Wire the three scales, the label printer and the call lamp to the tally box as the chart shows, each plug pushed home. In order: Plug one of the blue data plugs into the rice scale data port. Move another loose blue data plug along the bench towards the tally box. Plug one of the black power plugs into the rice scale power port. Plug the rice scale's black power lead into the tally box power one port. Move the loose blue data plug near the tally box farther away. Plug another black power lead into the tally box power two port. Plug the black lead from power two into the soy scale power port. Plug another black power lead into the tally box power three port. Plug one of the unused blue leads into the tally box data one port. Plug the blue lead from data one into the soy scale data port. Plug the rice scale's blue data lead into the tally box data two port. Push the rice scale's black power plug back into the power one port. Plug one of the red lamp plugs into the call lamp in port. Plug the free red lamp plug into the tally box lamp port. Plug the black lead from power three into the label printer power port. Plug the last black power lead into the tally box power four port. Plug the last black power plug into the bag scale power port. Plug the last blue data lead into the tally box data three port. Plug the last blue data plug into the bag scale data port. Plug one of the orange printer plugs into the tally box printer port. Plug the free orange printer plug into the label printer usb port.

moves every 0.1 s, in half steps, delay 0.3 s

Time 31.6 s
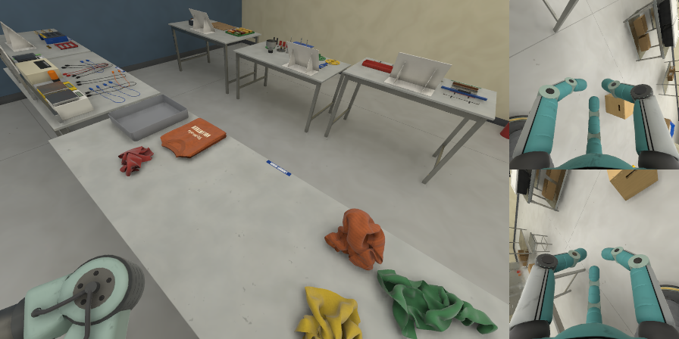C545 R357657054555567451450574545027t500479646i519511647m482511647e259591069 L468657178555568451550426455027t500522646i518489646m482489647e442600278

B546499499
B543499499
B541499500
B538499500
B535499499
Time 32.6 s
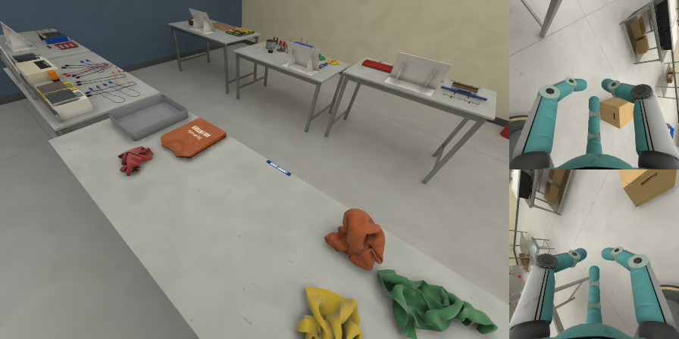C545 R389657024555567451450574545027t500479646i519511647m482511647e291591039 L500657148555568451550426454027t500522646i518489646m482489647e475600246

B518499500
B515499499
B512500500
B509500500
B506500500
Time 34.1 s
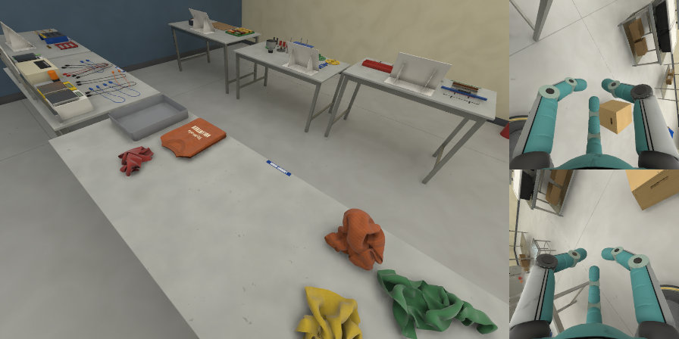C545 R404657010555567451450574545027t500479646i519511647m482511647e307591023 L515657134555567451550426455027t500522646i518489646m482489647e490600232

B533497505
B536497505
B540496506
B543496507
B546496507
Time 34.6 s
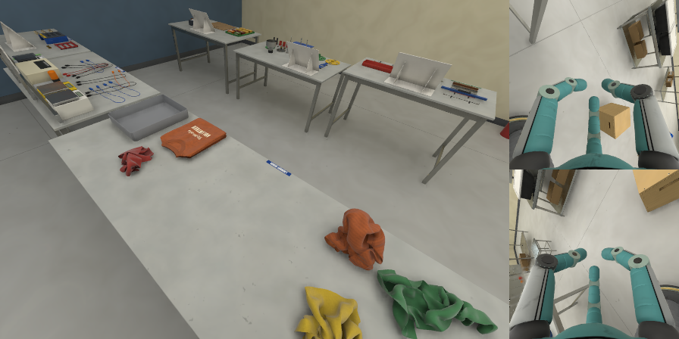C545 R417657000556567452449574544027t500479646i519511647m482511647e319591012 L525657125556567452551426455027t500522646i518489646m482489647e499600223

B548496507
B550495507
B552495507
B555495508
B557495508
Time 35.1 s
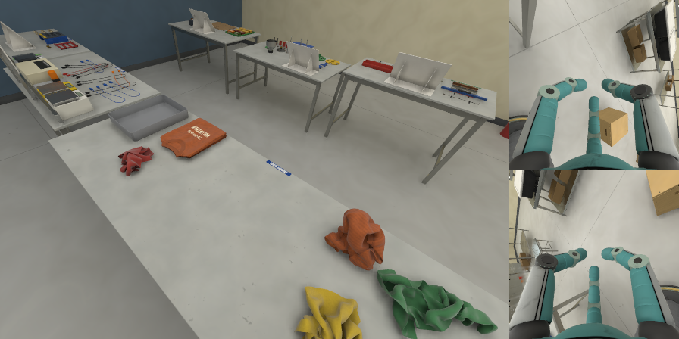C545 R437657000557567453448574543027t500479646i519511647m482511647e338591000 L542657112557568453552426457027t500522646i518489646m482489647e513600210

B558495509
B559495509
B560494509
B562494509
B563494509
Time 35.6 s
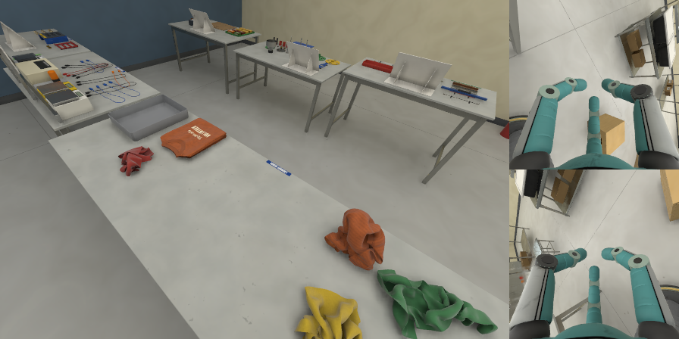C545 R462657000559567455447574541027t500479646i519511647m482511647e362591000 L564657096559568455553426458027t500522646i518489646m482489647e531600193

B563494509
B563494509
B563495509
B563495509
B563494510
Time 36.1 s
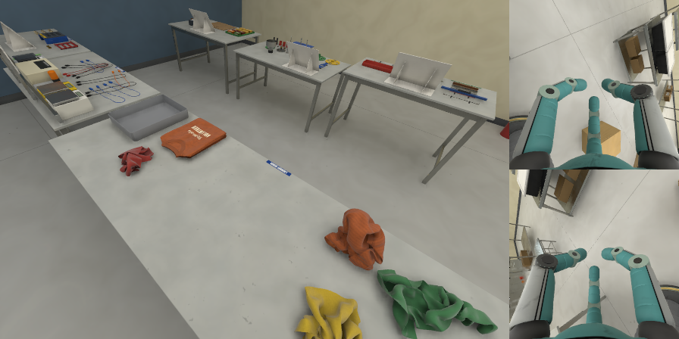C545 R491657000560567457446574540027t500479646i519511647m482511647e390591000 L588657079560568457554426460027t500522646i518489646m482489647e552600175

B562494510
B561495509
B560495508
B559494509
B558494509
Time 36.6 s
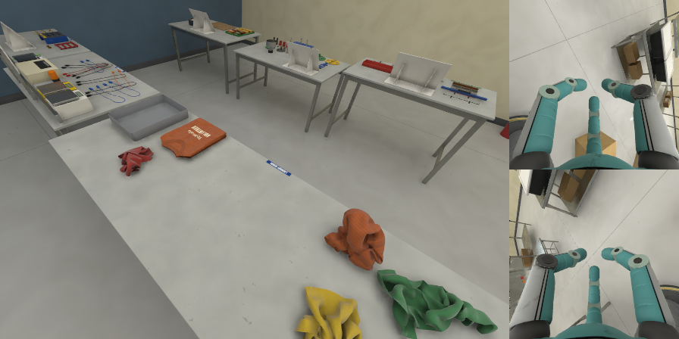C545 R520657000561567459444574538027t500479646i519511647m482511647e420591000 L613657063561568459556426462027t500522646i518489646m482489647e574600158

B556495508
B554496507
B552496508
B550495508
B547495507
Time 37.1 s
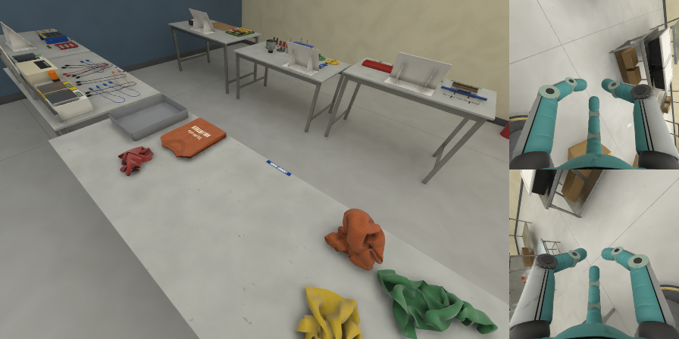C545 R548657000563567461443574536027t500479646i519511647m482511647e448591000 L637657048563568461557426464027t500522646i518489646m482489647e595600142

B544496506
B542496506
B539496506
B536497505
B532497505
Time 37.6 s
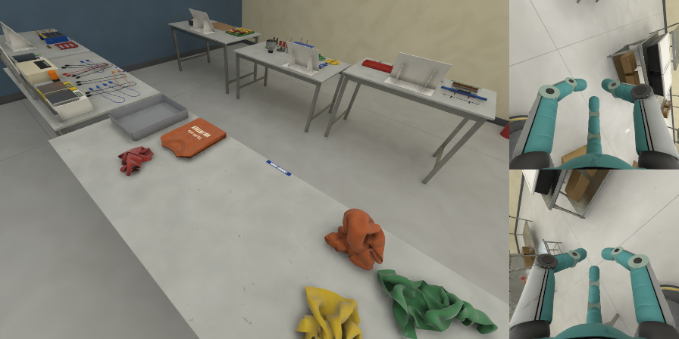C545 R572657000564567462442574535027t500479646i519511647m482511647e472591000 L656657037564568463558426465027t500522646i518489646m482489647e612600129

B529497504
B526497504
B522498503
B518498503
B515499502
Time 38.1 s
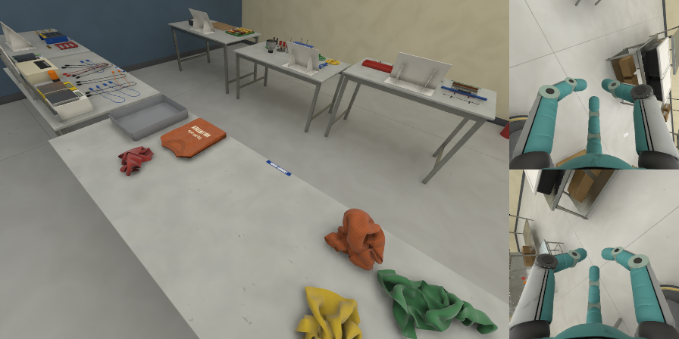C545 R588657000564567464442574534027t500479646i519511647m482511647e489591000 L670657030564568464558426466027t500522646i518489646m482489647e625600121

B512499502
B508500501
hold
B502500501
B504499503
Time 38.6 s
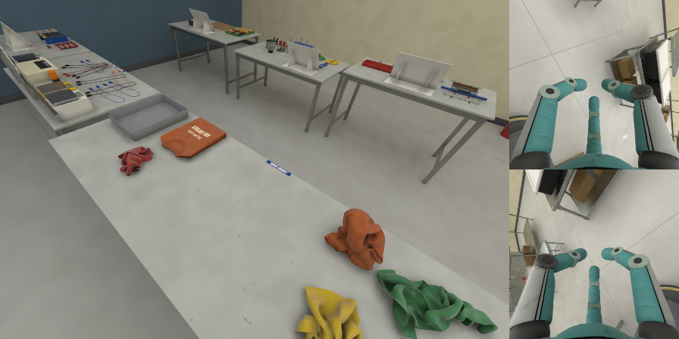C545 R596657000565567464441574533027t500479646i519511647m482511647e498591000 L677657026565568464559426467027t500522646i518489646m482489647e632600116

B509499505
B513498507
B518498509
B523498512
B527498514
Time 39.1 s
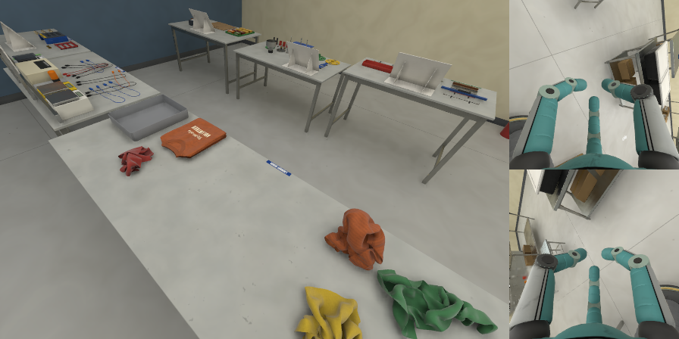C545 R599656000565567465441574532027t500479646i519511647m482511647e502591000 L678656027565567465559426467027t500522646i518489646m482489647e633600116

B530497516
B534497518
B538497520
B542496522
B545496523
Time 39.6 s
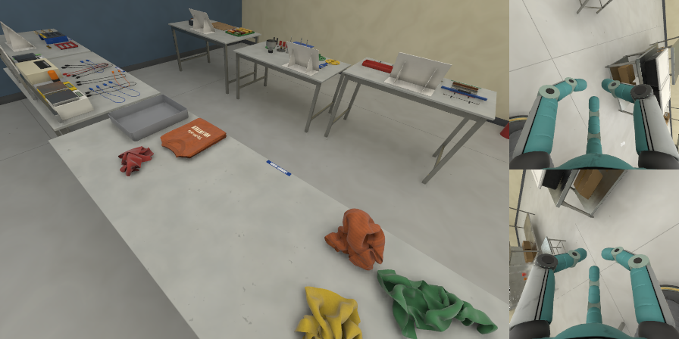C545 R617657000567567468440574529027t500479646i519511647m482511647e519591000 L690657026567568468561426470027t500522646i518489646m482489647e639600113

B548496525
B550496527
B553496528
B555496529
B558495530
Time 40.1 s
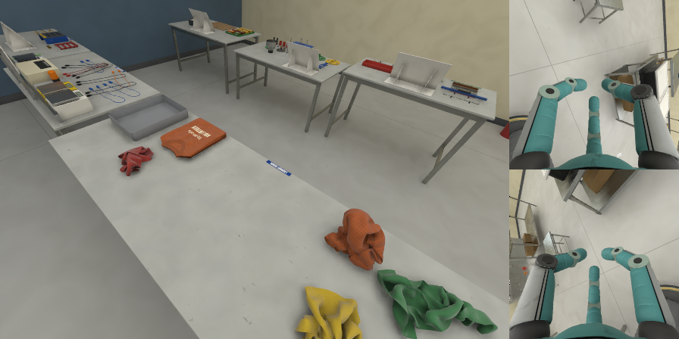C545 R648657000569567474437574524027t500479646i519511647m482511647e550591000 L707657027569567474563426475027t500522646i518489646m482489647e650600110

B559495531
B561495532
B561495532
B562495533
B562496533
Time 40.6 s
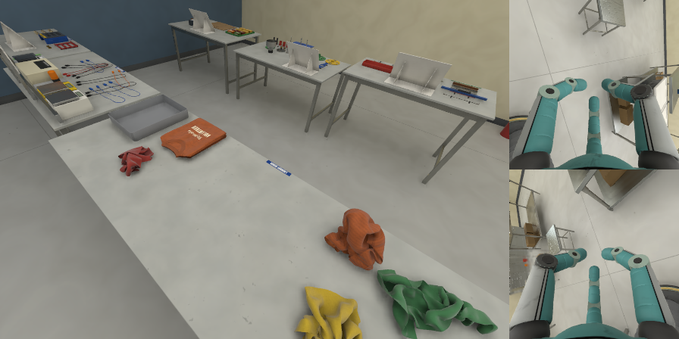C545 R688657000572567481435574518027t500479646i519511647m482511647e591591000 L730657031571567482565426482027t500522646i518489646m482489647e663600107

B563496533
B563495533
B562495533
B561495532
B559495531
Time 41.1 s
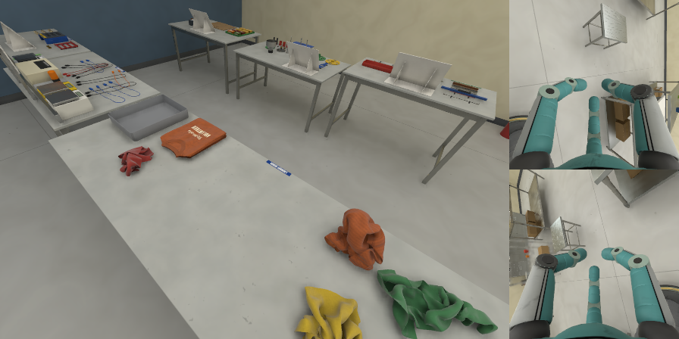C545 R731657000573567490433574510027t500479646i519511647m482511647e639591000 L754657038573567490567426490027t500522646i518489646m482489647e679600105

B558496530
B556496530
B554496529
B552496527
B549496525
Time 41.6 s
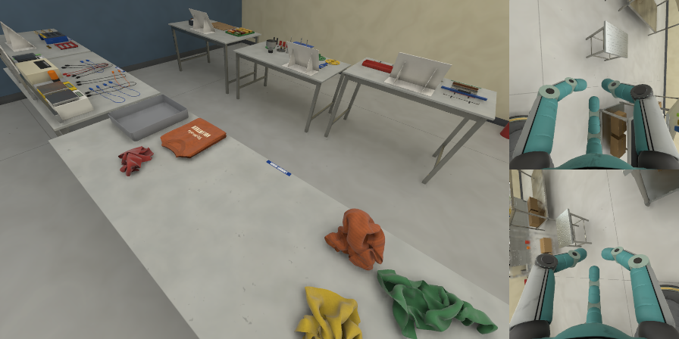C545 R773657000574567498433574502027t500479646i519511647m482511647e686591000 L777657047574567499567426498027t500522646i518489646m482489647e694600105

B546496524
B543496523
B540496521
B536497519
B532497517
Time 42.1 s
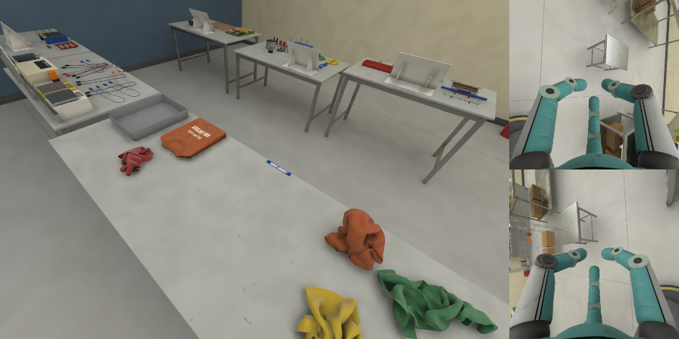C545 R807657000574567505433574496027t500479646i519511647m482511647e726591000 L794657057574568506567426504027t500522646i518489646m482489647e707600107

B528497515
B524498513
B520499510
B515499508
B511498506
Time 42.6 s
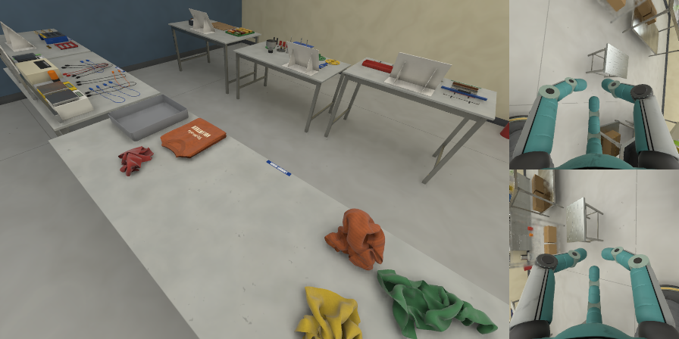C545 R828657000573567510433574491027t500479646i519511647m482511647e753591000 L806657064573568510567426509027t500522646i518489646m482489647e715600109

B507499504
hold
B503500502
B506501504
B511502507
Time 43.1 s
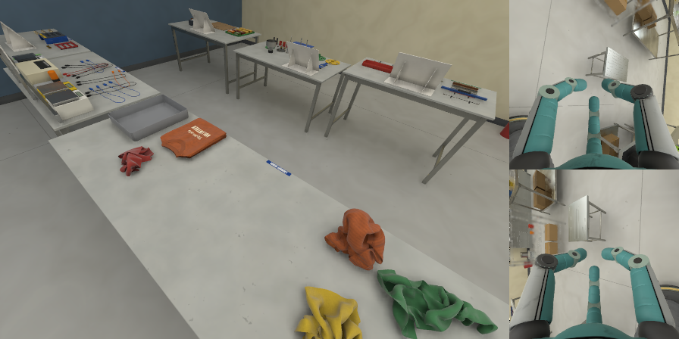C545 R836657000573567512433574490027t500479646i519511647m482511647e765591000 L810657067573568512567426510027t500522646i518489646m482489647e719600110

B516502509
B521502512
B525503515
B529504518
B533505520
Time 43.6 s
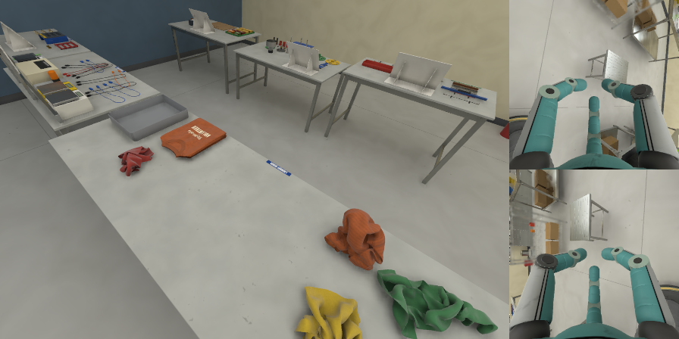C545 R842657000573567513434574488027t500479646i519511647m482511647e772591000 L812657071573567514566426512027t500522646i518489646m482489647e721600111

B537506523
B540506525
B544506527
B547507528
B550507530
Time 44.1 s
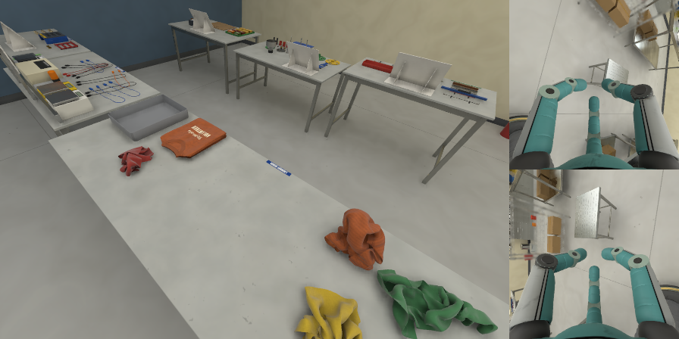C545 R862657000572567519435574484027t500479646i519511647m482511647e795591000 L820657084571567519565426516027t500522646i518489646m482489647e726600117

B552508532
B555508534
B557509534
B558509535
B559509536
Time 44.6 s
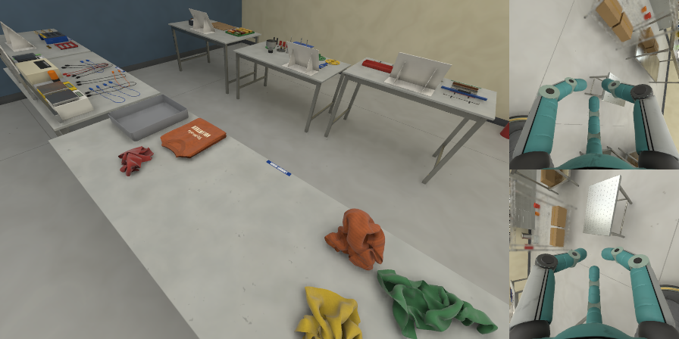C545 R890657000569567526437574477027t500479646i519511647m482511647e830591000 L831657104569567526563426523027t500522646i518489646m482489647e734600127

B561509538
B562509538
B562510538
B562510537
B561510537
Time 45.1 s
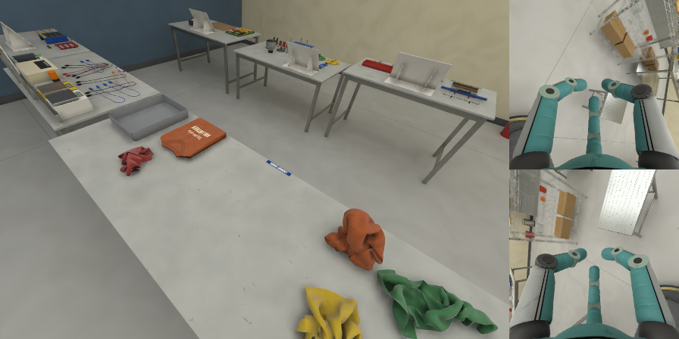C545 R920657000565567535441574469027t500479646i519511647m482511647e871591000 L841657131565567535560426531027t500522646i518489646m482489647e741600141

B561509537
B560509537
B558509536
B556509535
B555508533
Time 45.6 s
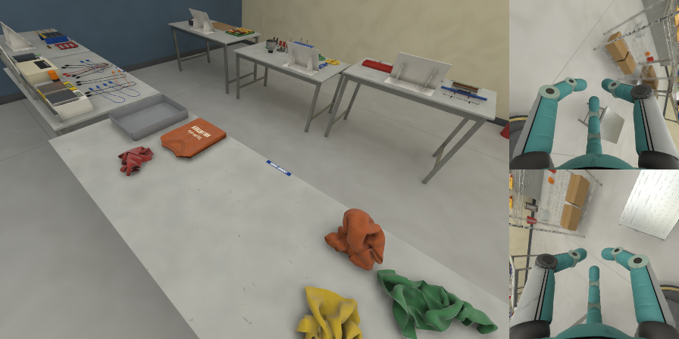C545 R946657025560567544445574461027t500479646i519511647m482511647e909591000 L848657160559567544555426539027t500522646i518489646m482489647e747600156

B553508532
B550508531
B547507529
B544506527
B541506525
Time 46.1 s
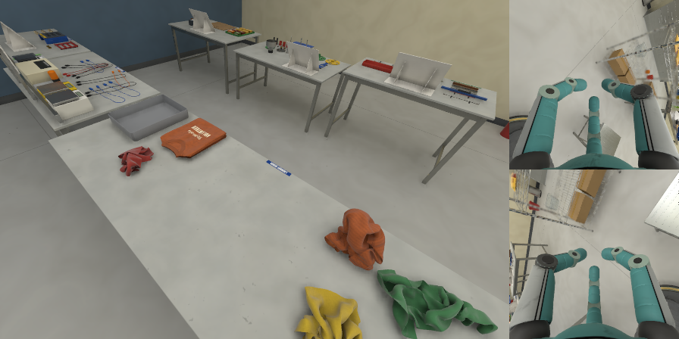C545 R964657065554567551451574454027t500479646i519511647m482511647e940591000 L850657186554568551550426546027t500522646i518489646m482489647e751600170

B537505522
B534504520
B530504518
B525504516
B521503513
